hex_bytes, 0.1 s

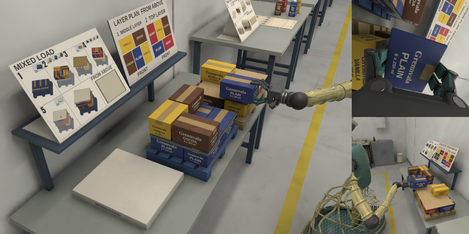R 388 805 1417, -88 2 48, -2 -100 1, 92. Base. Camera 1040, 0 56 83, 100 0 0

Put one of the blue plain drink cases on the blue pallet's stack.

919828810800800800655800800800
